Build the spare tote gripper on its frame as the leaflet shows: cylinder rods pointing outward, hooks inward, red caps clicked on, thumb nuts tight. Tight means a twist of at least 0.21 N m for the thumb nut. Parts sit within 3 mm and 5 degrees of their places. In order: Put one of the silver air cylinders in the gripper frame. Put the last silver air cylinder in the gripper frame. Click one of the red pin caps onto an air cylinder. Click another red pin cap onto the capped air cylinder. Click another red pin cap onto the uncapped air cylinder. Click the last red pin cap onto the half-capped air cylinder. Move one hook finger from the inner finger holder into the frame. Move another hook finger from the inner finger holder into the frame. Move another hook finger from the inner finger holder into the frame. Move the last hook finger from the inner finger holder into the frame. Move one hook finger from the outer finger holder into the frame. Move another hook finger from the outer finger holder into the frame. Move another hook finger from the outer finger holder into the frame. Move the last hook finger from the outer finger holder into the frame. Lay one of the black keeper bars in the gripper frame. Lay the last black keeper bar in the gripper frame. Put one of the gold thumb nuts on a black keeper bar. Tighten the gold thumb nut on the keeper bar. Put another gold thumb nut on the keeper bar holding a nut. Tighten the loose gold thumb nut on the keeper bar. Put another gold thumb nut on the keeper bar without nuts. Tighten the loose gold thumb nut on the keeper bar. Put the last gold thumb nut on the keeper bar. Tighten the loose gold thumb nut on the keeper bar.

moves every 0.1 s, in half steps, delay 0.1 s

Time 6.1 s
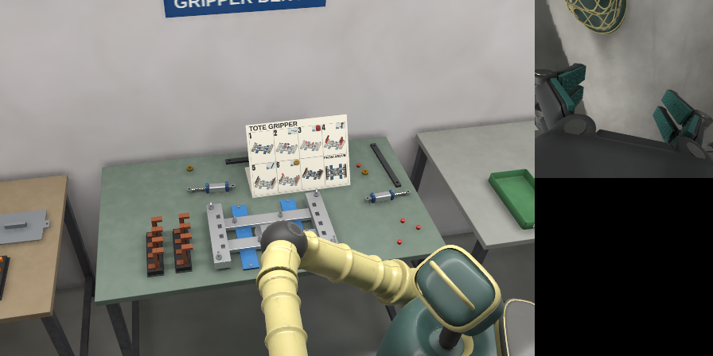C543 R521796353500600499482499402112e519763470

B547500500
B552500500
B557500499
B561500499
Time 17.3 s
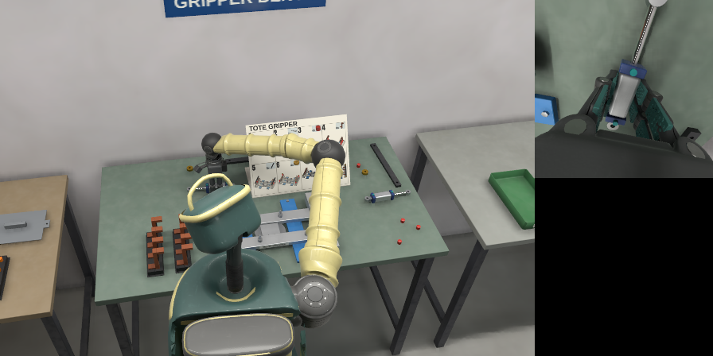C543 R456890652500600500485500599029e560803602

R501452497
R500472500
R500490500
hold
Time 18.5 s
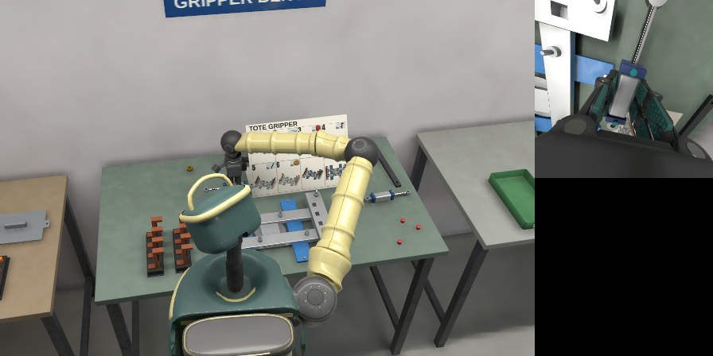C543 R478873632500600501482499598029e585792592

R598490412
R591500419497498499500
R580510429497498499500
R553518453497498499500
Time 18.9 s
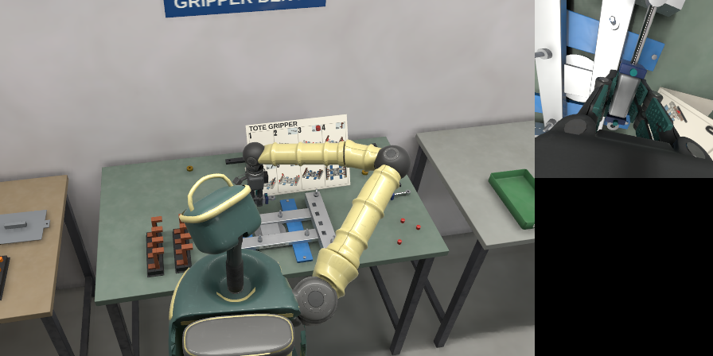C543 R499872614499600501480499598029e608790580

R527524475
R509516490
hold
hold
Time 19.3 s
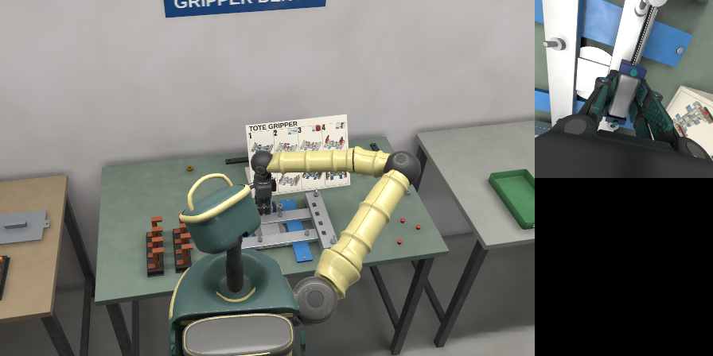C543 R504876609500600500480500598029e616792576

hold
hold
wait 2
R499504492
R501510487
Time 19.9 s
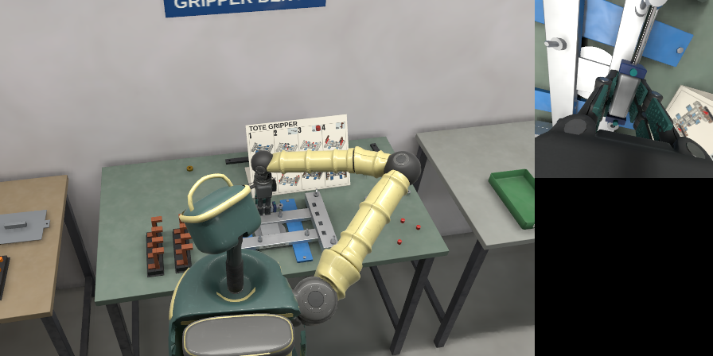C543 R504876609500600500480500598029e616792575

R501510491
R499508496
R499508498
R500508500
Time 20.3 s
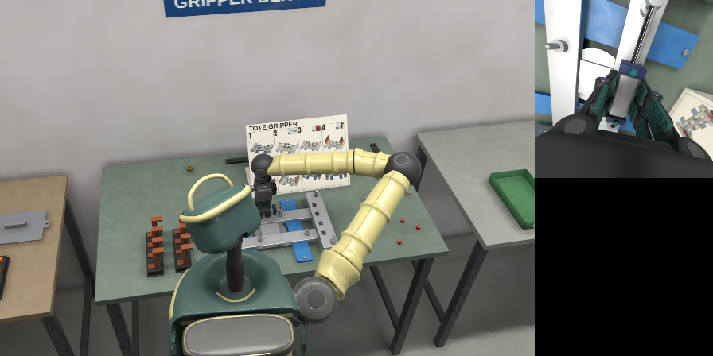C543 R504879607500600500480500598029e616793576

R500508500e500510504
R500508500
hold
hold
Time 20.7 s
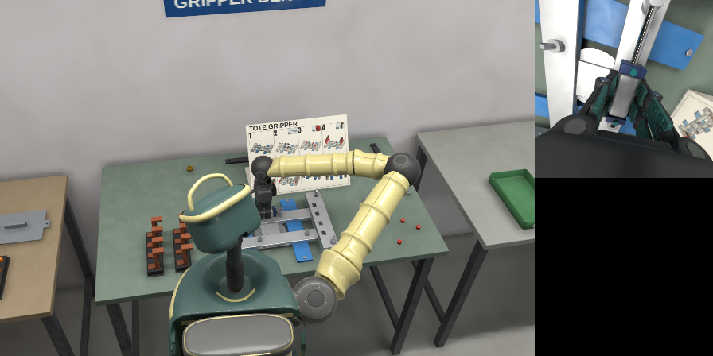C543 R505881607500600500480500598029e616795576

hold
hold
R499508498
R499516498
R498516501
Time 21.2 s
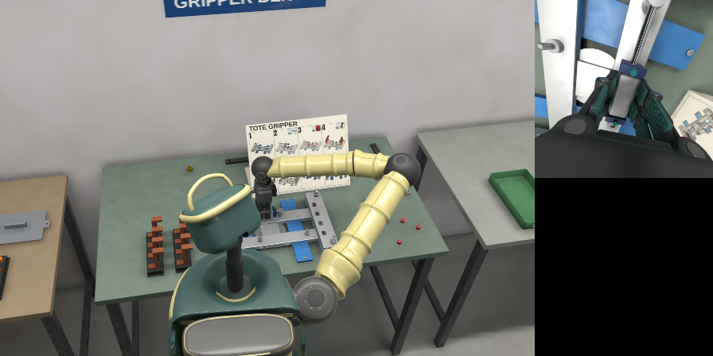C543 R505882607500600500480500598029e616795576

R498510501
hold
hold
hold
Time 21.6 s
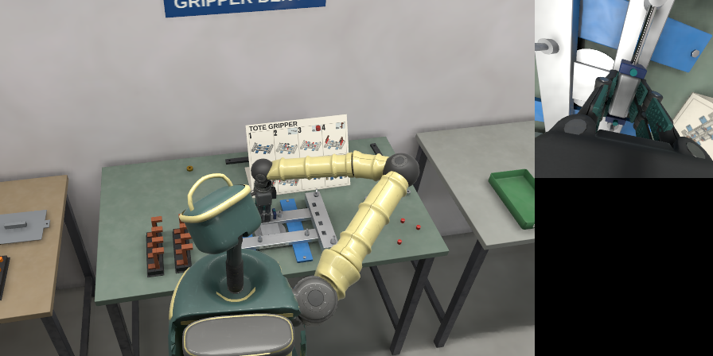C543 R504884607500600500480500598029e616796577

R500502500500500500515
hold
hold
hold
hold
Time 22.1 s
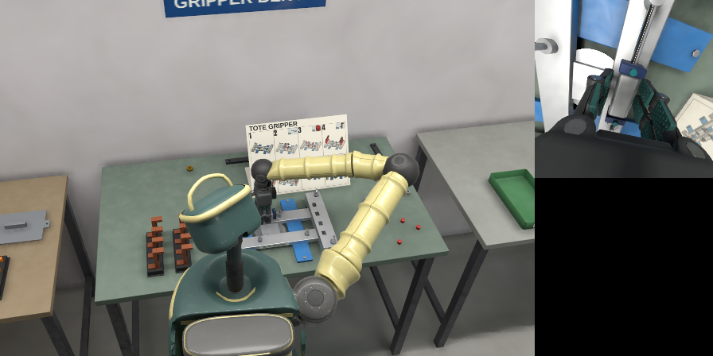C543 R505885607500600500480500598044e616796577

hold
R499472498
R502446499
R513444500
R530462501
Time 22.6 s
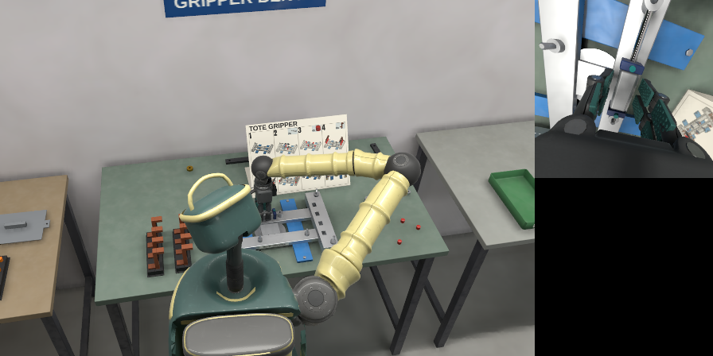C543 R505879607500600500480500598044e617793576

R568478505e559512457
R601486507e580530440
R617492510
R619498515
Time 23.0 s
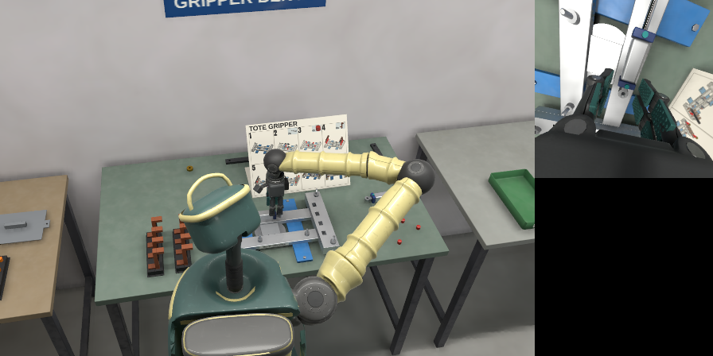C543 R519873608500600500480500598044e629795566

R618500520499498498500
R617500522
R618500524499498498500
R619502528
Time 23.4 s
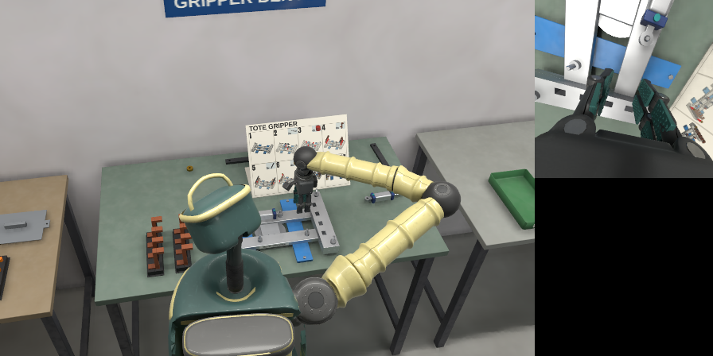C543 R545873612499600500479500598044e646803549

R618502531e546542440
R615502534501498497500
R615504538
R613502541
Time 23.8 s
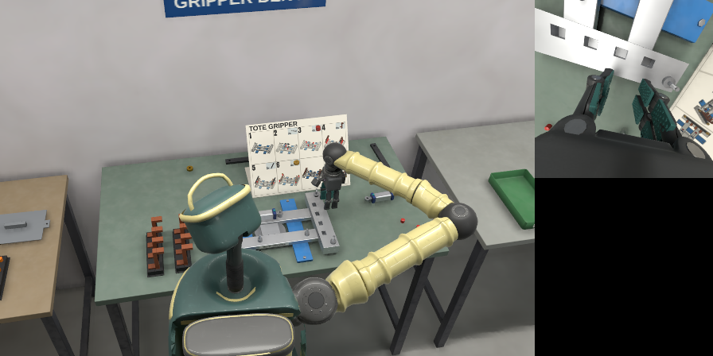C543 R571873618499600500477500597044e657812535

R610502544499498498500
R610502549
R609502551
R608504554
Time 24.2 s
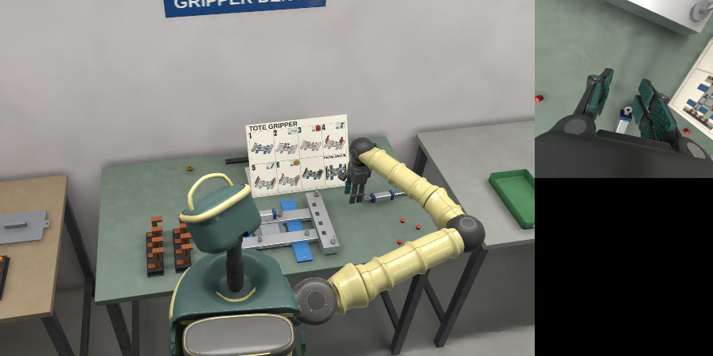C543 R595874628499600500476500597044e661816528

R601508554501498497500
R594510552e497508510
R579512547
R561514537
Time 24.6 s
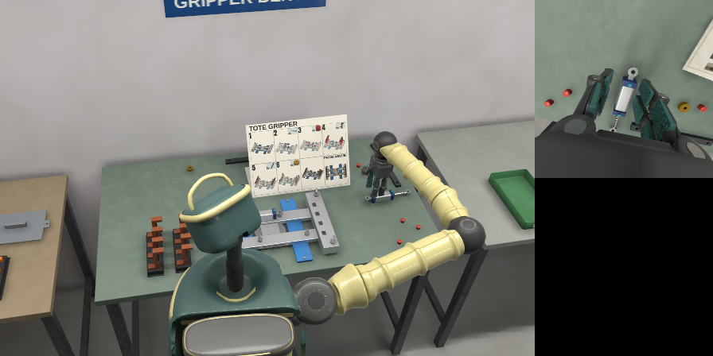C543 R618876639499600499475500597044e661818528

R537514525
R518514515
R505506507
hold
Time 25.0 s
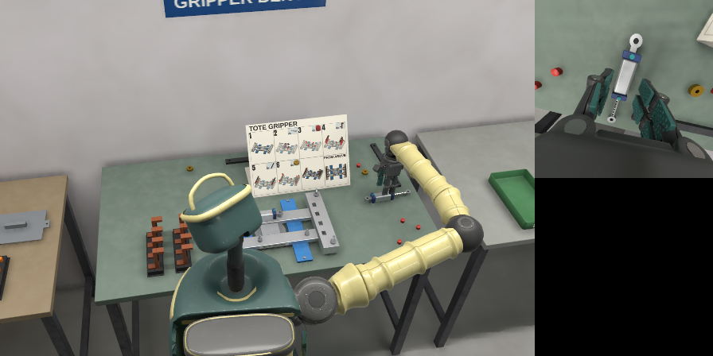C543 R628879645499600500475500597044e660818530

hold
hold
hold
hold
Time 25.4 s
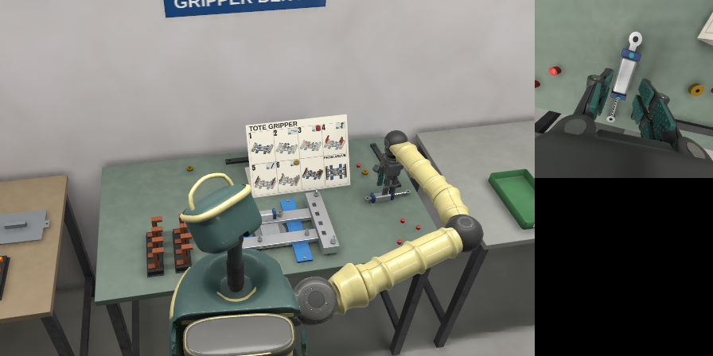C543 R628879645500600500475500597044e660818530

hold
R499526496
R493548494
R496550495
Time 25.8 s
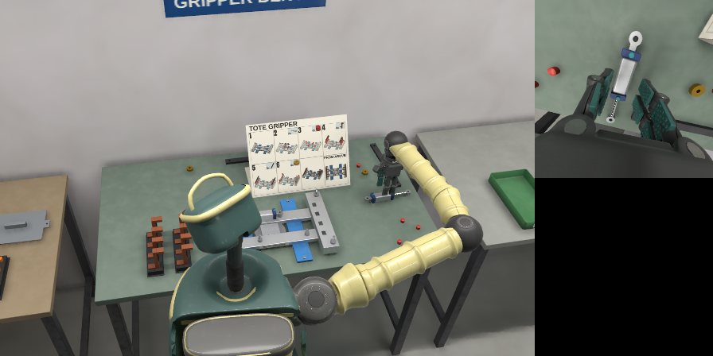C543 R628882645500600500475500597044e660818530

R499540498
R499530498
R497518499
R498506501
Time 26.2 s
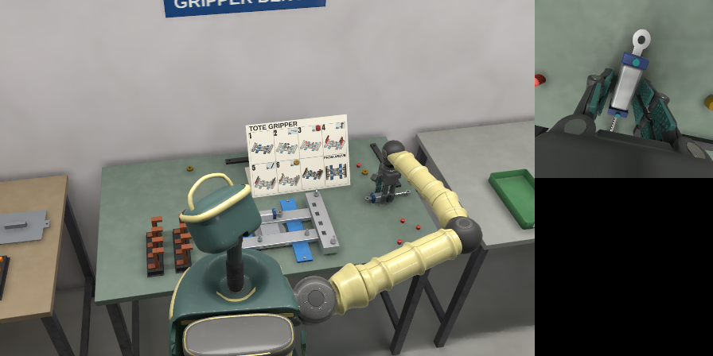C543 R627891644500600500475500597044e660820530

hold
hold
R499498498500500500476
hold
hold
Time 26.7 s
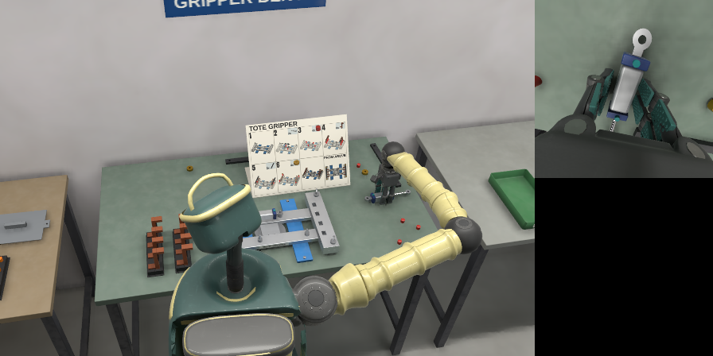C543 R627892645500600500475500597044e660821531

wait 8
R497498499
hold
hold
hold
R498474501
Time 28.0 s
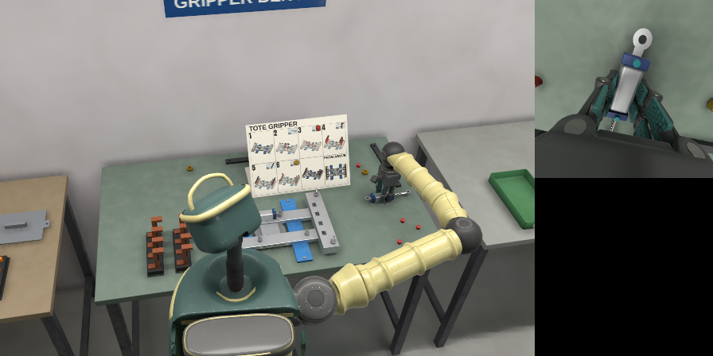C543 R627892644500600500475500597029e660821530

R498450501
R497442499
R497448497
R496468500
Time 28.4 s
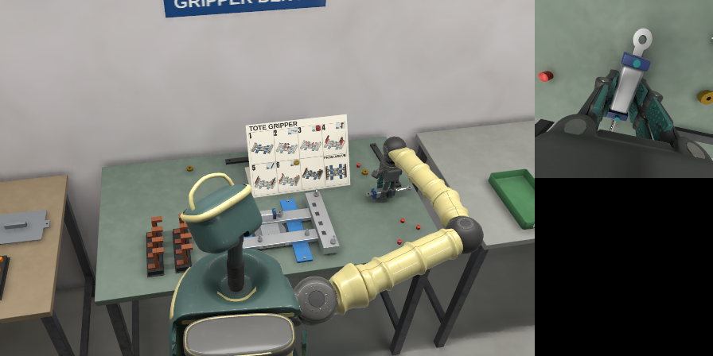C543 R628885644500600500475500597029e660819530

hold
hold
hold
R475494484
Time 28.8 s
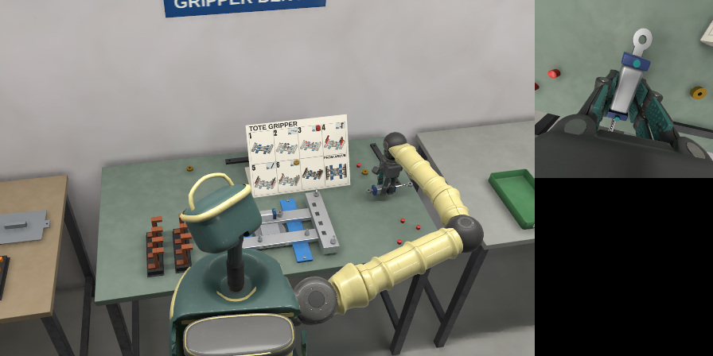C543 R627881645500600500475500597029e660818530

R448492468
R423488454
R405488446
R397486440500502500500
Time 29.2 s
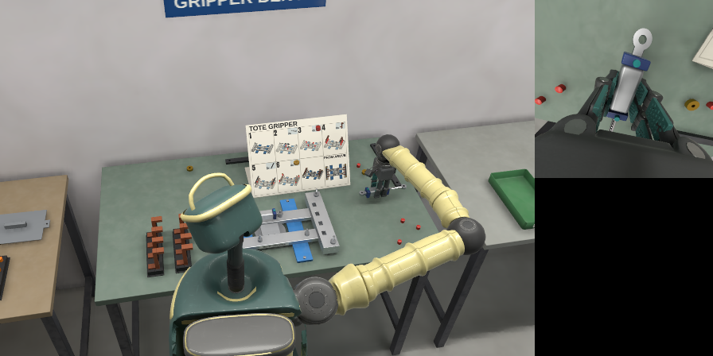C543 R617880639500600500475500597029e661818528

R394486439e501504497
R394486439
R394488439
R395486441499502503500
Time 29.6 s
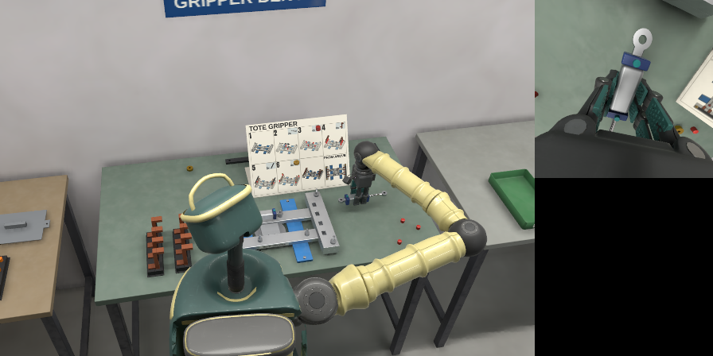C543 R595878625501600501476499597029e662818527

R397488440
R396490438
R394488439
R394486439498502501500
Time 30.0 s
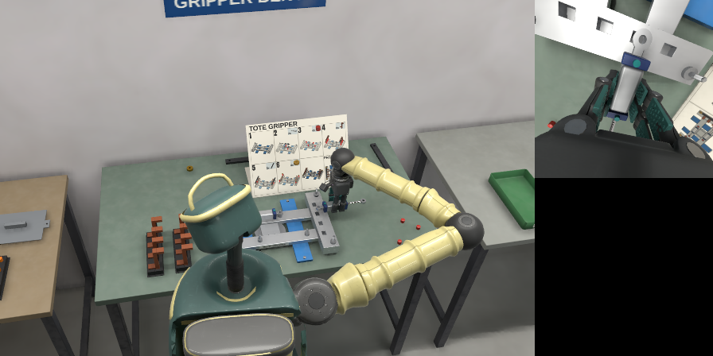C543 R572875612500600501477499597029e659814531

R394486439e472472545
R396490438
R396492438
R394494439499502503500
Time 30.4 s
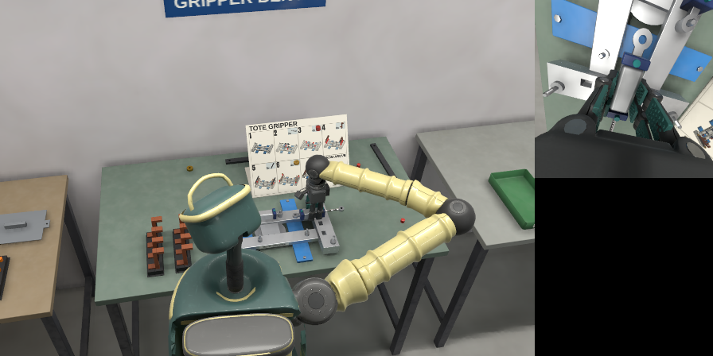C543 R550873599500600500478500598029e653807540

R395498443
R405506446
R421514455e446478556
R448520468
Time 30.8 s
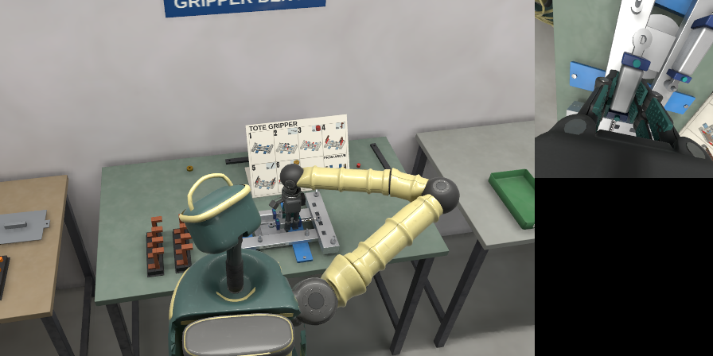C543 R528873587500600500479500598029e641797553

R472522483
R489512493
R495504498500500500500
hold
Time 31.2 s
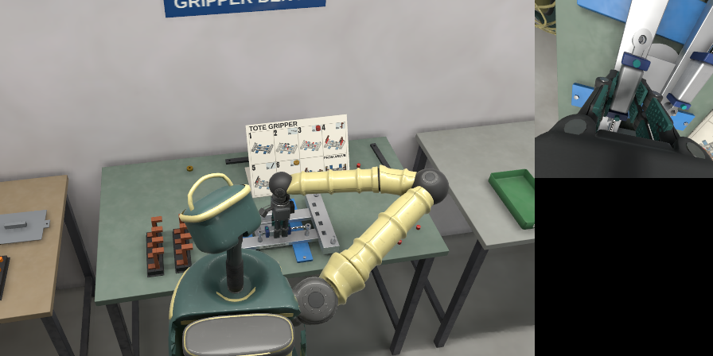C543 R520877582500600500479500598029e635797560

hold
R500498500
hold
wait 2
R499504498
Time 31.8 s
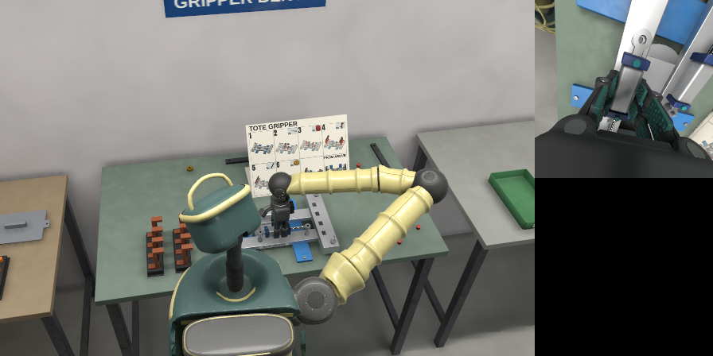C543 R520877582500600500479500598029e635797560

R499510498
R497510499
R498508501
R500508500
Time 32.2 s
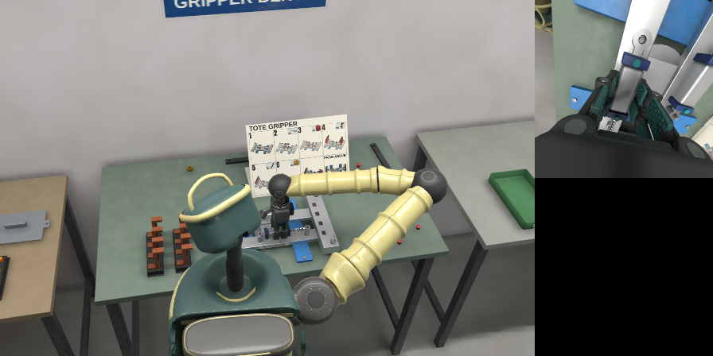C543 R520880582500600500479500598029e635797561

R499506498
R499502498
hold
hold
R500508500
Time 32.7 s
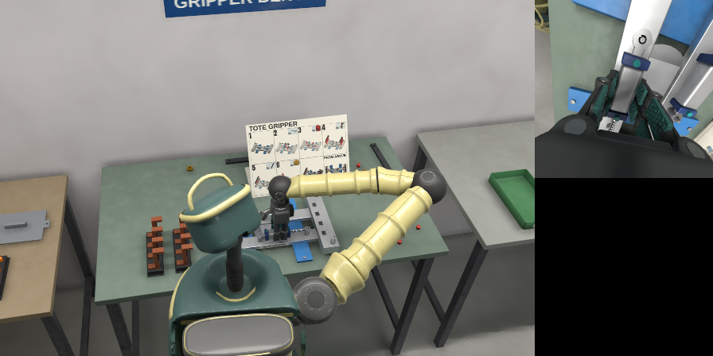C543 R520881582500600500479500598029e635798561

R500516500
R500516500
R499510498
hold
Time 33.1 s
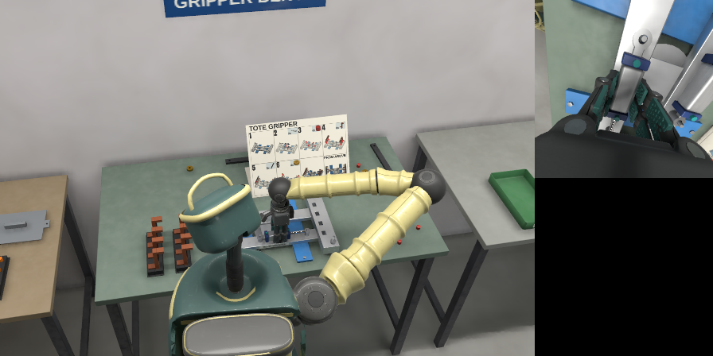C543 R520884582500600500479500598029e635799562

hold
R500502500500500500515
hold
hold
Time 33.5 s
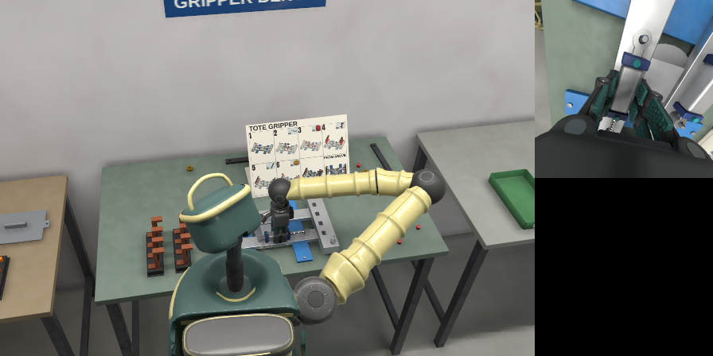C543 R520884582500600500479500598032e635799562

R497500499
hold
hold
hold
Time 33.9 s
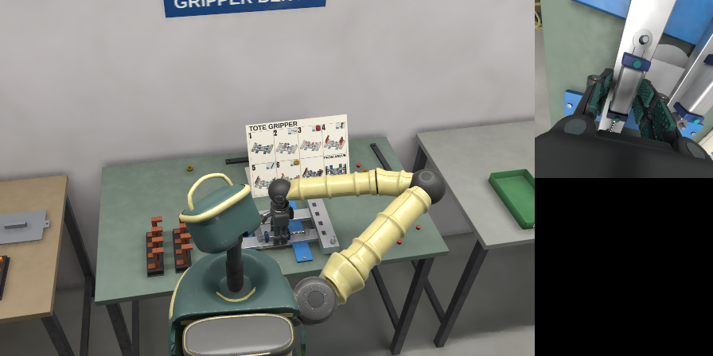C543 R520885582500600500479500598044e634799562

R500470500
R503444501
R517444504
R541464512e537510461
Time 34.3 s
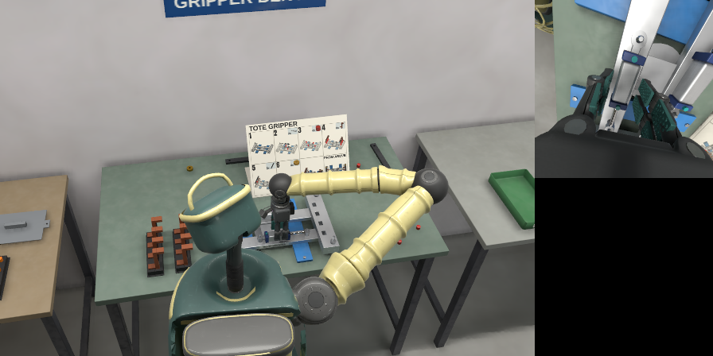C543 R521877582500600500479500598044e635796560

R577480524e562534436
R607492530500500500490e577550416
R622498529e580558404
R626502528499502498500e573562403
